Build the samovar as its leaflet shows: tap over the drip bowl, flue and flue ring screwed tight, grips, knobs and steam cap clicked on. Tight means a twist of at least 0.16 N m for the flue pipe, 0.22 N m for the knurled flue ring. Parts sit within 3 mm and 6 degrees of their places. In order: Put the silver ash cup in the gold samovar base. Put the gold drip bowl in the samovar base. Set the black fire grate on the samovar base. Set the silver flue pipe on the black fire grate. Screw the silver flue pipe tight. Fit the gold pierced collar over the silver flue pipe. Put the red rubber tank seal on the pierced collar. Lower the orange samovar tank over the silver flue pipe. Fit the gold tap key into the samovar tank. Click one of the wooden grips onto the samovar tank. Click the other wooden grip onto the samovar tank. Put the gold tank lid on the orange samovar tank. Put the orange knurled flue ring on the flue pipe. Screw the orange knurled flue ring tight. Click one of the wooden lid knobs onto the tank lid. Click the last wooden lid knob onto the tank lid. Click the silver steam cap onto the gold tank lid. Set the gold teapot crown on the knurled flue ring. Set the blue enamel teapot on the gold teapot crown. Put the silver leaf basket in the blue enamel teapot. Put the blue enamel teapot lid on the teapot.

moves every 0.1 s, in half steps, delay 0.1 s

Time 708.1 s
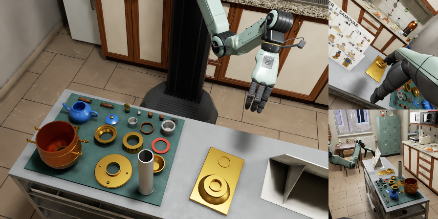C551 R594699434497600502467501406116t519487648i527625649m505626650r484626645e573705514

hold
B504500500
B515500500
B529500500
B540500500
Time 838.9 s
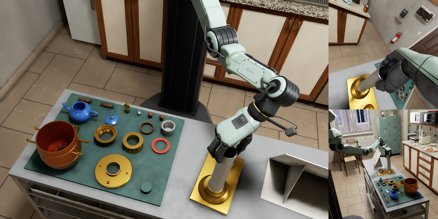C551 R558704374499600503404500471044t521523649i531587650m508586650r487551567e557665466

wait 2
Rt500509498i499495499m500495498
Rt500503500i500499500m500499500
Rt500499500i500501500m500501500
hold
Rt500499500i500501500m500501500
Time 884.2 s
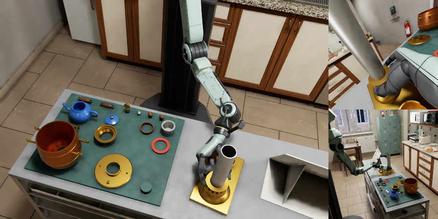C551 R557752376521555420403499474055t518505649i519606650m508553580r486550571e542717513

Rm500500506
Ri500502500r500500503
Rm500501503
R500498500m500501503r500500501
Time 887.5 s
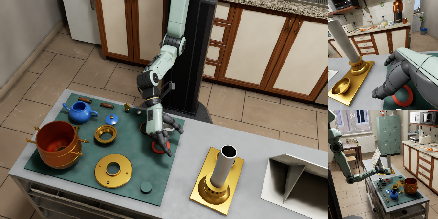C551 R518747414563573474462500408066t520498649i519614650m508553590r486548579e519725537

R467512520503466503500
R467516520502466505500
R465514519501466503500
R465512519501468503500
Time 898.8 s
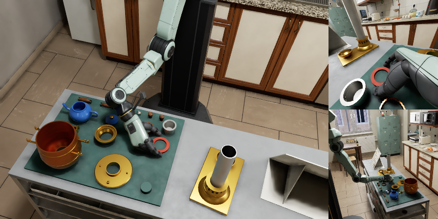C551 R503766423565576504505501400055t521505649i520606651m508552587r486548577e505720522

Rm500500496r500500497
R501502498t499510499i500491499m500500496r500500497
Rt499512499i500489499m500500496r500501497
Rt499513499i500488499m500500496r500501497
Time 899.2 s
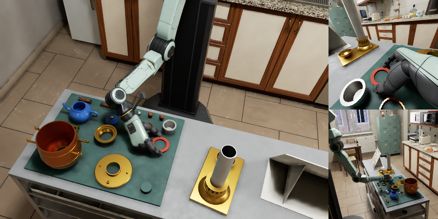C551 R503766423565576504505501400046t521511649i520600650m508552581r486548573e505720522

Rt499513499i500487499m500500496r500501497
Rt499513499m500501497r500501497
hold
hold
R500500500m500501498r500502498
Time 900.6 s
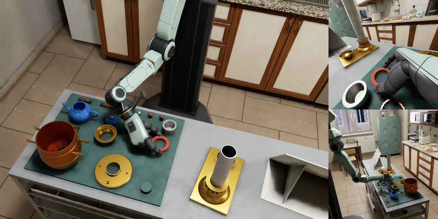C551 R503763423565576504505501400046t520512649i519600650m508554575r486552567e505720522

R500494500
hold
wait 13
Rt502513499
hold
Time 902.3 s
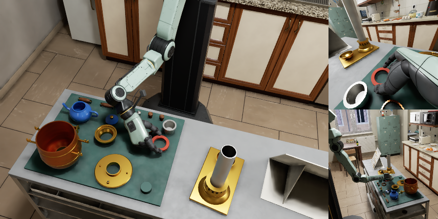C551 R503762423565576504505501400046t520512649i519600650m508554575r486552567e505720522

hold
hold
hold
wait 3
R501486498500502500500
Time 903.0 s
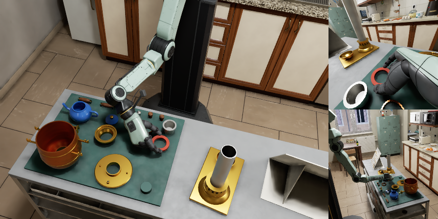C551 R503762423565576504505501400046t521512649i519600650m508554575r486552567e505720522

R504472495502504501500
R507458492502506501500
R511446489501510498500
R514444486501512498500
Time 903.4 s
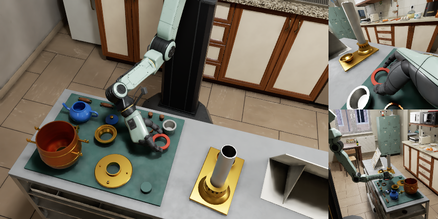C551 R504755421565576502501502400046t521512649i519600650m508554575r486552567e506720523

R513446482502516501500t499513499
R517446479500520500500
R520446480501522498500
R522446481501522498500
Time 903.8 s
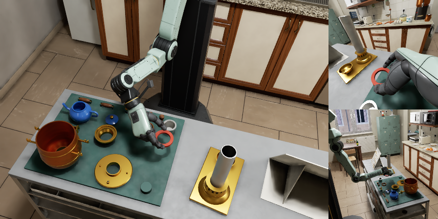C551 R507744417565576495489502401046t520512649i519600650m508554575r486552567e508721524

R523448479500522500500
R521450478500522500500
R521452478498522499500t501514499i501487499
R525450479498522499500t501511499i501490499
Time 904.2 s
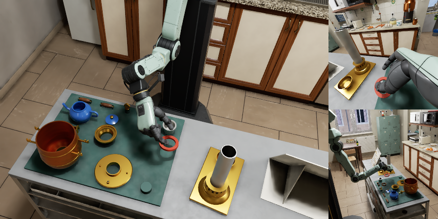C551 R512733412563576484472503404030t520523648i520588649m508554575r486552567e512722525

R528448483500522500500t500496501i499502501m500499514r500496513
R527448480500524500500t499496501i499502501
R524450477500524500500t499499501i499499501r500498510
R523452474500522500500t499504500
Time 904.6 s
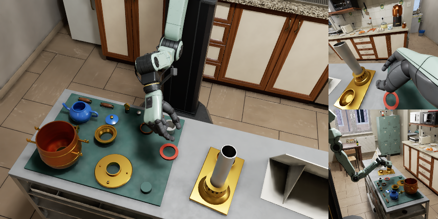C551 R518720407559576471453503412025t520525649i520586650m508552588r486548579e516722523

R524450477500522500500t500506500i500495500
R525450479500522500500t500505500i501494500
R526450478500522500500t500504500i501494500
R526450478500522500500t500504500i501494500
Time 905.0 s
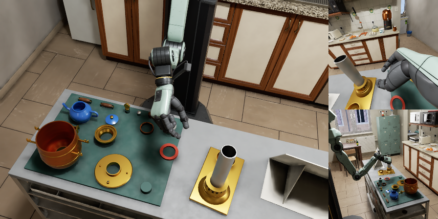C551 R523709401553575461439503421015t520531649i521578650m508553589r486548580e519719516

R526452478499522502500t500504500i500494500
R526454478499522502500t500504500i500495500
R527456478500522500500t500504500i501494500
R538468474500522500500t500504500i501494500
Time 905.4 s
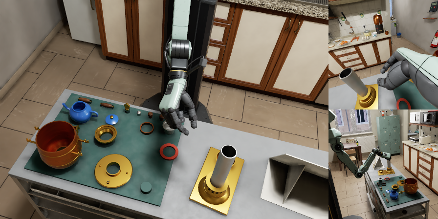C551 R529698395545576453426502433007t520536649i521571650m508553589r486548580e525716508

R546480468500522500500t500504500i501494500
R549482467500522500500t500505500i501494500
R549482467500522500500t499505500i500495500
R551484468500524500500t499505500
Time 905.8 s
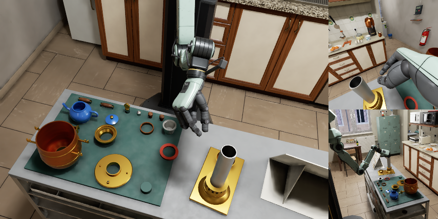C551 R537694389538575446417503445000t520540649i522565651m508553589r486548580e531712502

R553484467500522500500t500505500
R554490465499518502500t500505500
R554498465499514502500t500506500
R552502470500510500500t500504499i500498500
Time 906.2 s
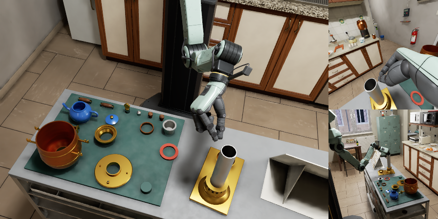C551 R548690381528576441409502459000t519545649i523561650m508553589r486548580e541706495

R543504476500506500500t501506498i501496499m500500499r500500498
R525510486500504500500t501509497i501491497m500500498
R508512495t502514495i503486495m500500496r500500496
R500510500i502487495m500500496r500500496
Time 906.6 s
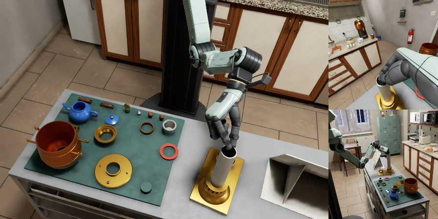C551 R557692375525576439406502465000t519548649i522562650m508553588r486548578e547702491

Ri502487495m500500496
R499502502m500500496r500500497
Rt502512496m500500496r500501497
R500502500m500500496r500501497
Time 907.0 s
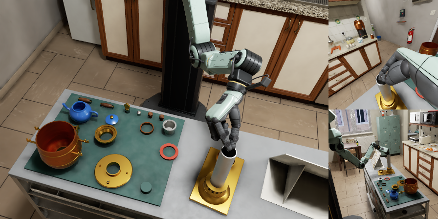C551 R557693375525576439406502465000t519548648i522562650m508553582r486548573e547703492

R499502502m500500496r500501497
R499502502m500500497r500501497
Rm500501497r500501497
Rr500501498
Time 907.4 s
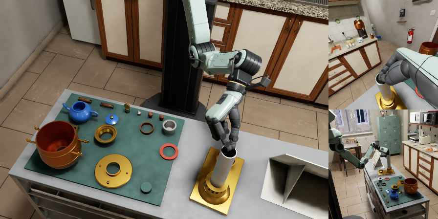C551 R557694375525576439406502465000t519548648i522561650m508553577r486550569e547703492

R500500500r500502498
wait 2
R484498513t501507497i501493497m500500501r500500501
R468494528t501486501i499515502m500499505r500498505
R455490541t501469502i497539502m500500507r500497510
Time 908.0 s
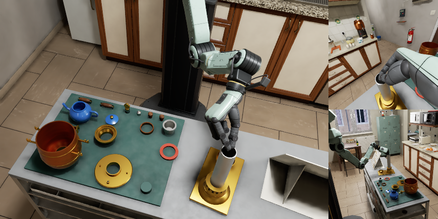C551 R556694376525576439406502465000t519548648i522562650m508554576r486552567e546704493

R446494546t501462502i497541501m500498510r500499508
R446516548499496502500t500467499m500500505r500499507
R449538545500494504500i500515497m500500506r500499504
R449548545500496504500
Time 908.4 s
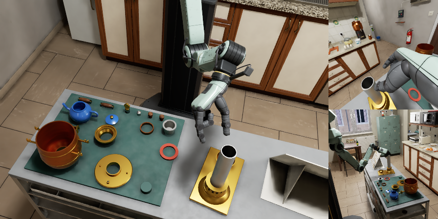C551 R544695388525576440407501463051t520508650i519603651m508552586r486549578e538712503

R447548544500496504500i500505499
R447546549500494504500
R449546551499494504500
R458554544
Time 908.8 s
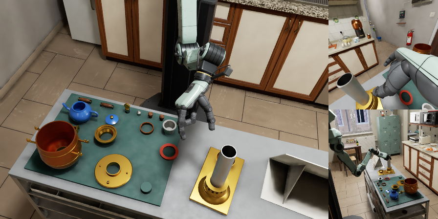C551 R534704397525577441409498459060t520503649i520610650m508553590r486548580e533718513

R468564533499500502500
R473572526
R474576524
R474576524
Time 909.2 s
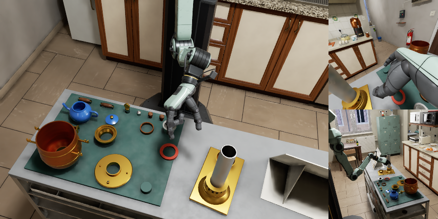C551 R525720406525576441409497458060t520503649i519610650m508553590r486548580e528725532

R475576527
R474574529500500500500
R475574527
R476576525
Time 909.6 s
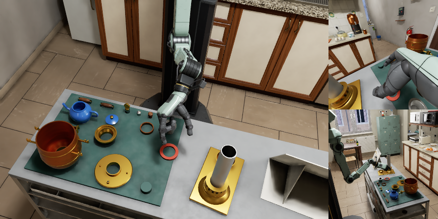C551 R519737411525577441409497458060t520503649i519610650m508553590r486548580e526727545

R478580524
R483582517
R489580511
R494560504
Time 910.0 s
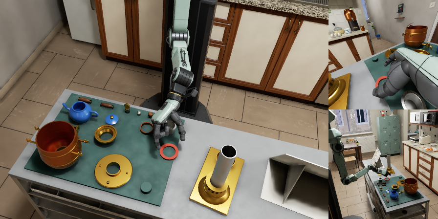C551 R515753416525577441409497458060t520503649i519610650m508553590r486548580e526727551

R497536501
R498516499
R499506502
R500504500
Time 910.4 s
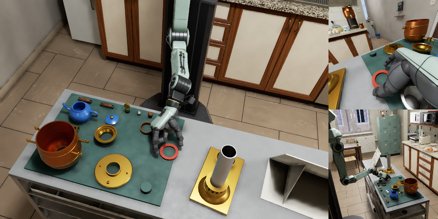C551 R514762416525577441409497458060t520503649i519610650m508553590r486548580e526727553

R500506500
R500506500
hold
hold
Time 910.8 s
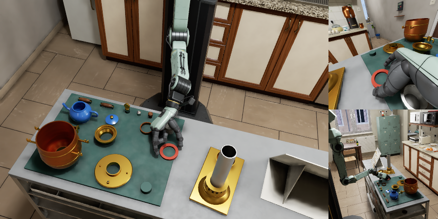C551 R514764416525577441409497458060t520503649i519610650m508553590r486548580e526727553

R500500500
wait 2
R500502500
R500504500
R501506498
R503508499
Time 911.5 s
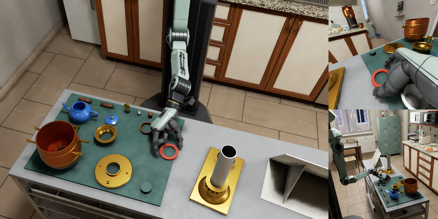C551 R514764416525577441409497458060t520503649i519610650m508553590r486548580e526727553

R502508501
R500508500
R500506500
R500506500
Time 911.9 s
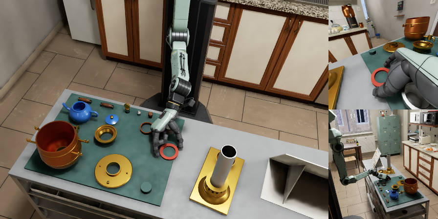C551 R515766416525577441409497458060t520503649i519610650m508553590r486548580e526727553

R502506501
R503504499
hold
hold
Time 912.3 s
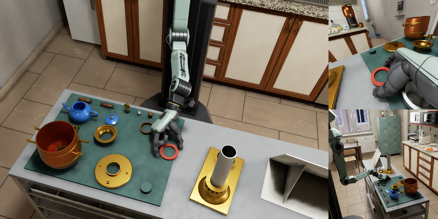C551 R515767416525576440409497458060t520503649i520610650m508553590r486548580e526727553

Rt500503500i500497500
Rt500506500i500494500
R500502500t500506500
Rt500506500i500493500
Rt500505500i500493500
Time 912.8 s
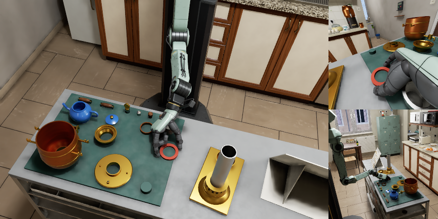C551 R515767416524576440409496458050t520510649i520605650m508553590r486548580e526727553

Rt500505500
Rt500499500i499494500
Rt500503500m500500499
Rt500507500i500491500m500500496r500500497
Rt500509500r500500496
Rt500509500i500490500m500500496
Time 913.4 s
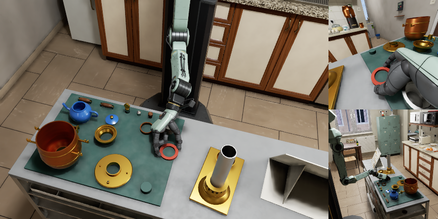C551 R515767416524576440409496458047t519512649i520603650m508553587r486548578e526727553

Rm500500496r500500497
R500504500m500500496r500500497
Rm500500496r500500497
Rm500500496r500501497
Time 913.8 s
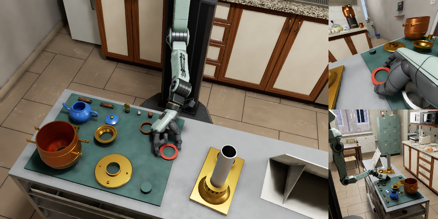C551 R515767416524576440409496458047t519512649i520603650m508553582r486548574e526727553

Rm500500496r500501497
hold
Rm500501497r500501497
hold
hold
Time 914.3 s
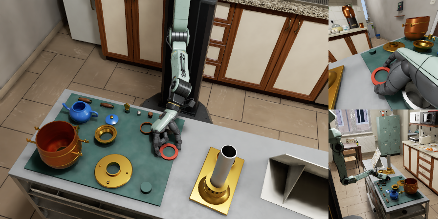C551 R515767416524576440409496458047t519512649i520603650m508554577r486550569e526727553

Rr500502498
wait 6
R500502500
R499500502
R499496502
R500494500
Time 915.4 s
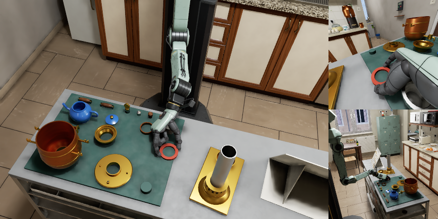C551 R515766416525577441409497458047t519512649i520602650m508554576r486552567e526727553

R498492499
R498490499
R500490500
R501490498
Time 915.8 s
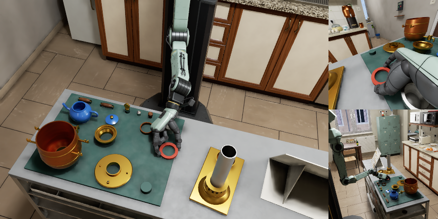C551 R514765416525577441409497458047t519512649i519602650m508554576r486552567e526727553

R501492498
R501492496
R501490496
R501490498
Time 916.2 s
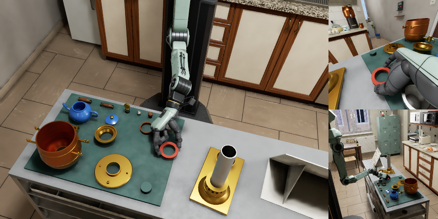C551 R515763415525577441409497458047t519512649i519602650m508554576r486552567e526727552

R501492498
R501492498
hold
R500498500
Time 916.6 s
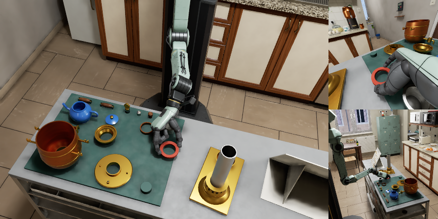C551 R515761415525577441409497458047t519512649i519602650m508554576r486552567e526727552

hold
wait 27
R503496499
R503490497
R505484493
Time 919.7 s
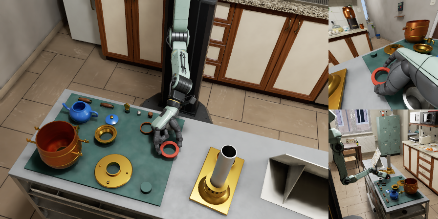C551 R515760415525577441409497458047t519512649i519602650m508554576r486552567e526727551

R506480489
R510472485
R513462482
R514454480
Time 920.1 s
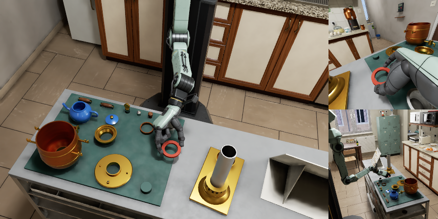C551 R517755412525576441409497458047t519512649i519602650m508554576r486552567e526727549

R514450480t499508499i501491500
R514446480
R515448484
R515446484
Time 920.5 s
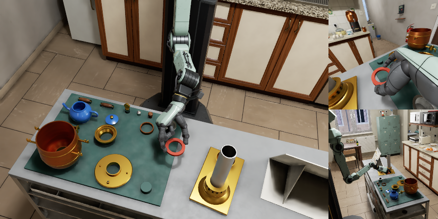C551 R520744408525577441409497458047t518512648i520602650m508554576r486552567e526726542

R515446482
R516444480
R514446480
R513446482
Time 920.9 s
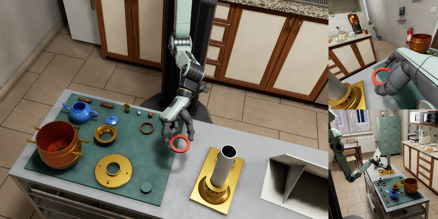C551 R524730403525577441409497458047t518512648i520602650m508554576r486552567e528725533

R515446484t502508500
R515448484
R513448483
R513448483
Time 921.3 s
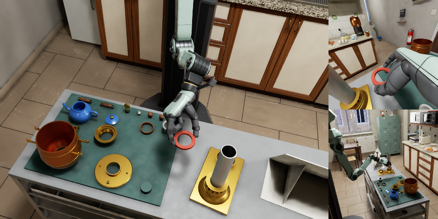C551 R527720400525577441409497458047t519512648i520602650m508554576r486552567e529723526

R512448485499500502500
R511446483
R513442482
R515444482
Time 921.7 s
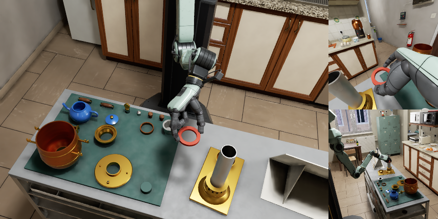C551 R529708396524576440409496458047t519512648i520602650m508554576r486552567e531720518

R517448483
R523454479
R530462473
R537470469
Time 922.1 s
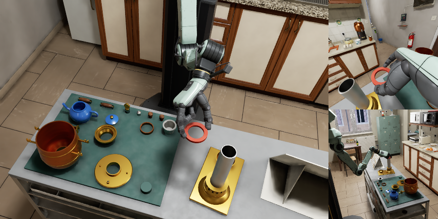C551 R534697392524577440409496458047t519512648i520602650m508554576r486552567e533715508

R544478469
R546480470
R541480471
R543484471
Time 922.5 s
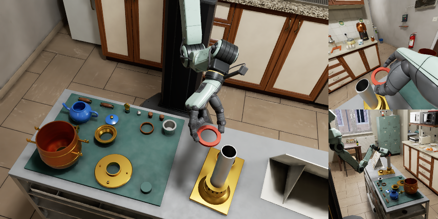C551 R543692385524577440409496458047t519512648i520602650m508554576r486552567e538710500

R543490471
R542496473
R539500476
R530506482
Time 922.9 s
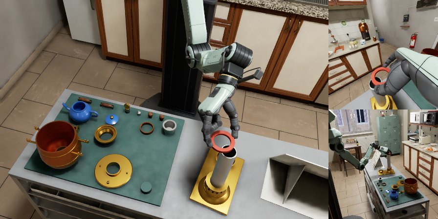C551 R554690378524577441409496458047t519512648i520602650m508554576r486552567e545704493

R521510484
R514514490
R510512495
R505512498
